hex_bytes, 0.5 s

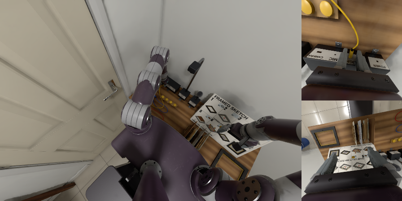R 403 595 81, 0 100 0, -74 0 67, 94. L 121 869 602, 15 98 15, -72 1 69, 28. Base. Camera 928, 0 90 44, 100 0 0

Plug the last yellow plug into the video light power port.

8008008008008008000008198026947EB8017F5B2C800800800
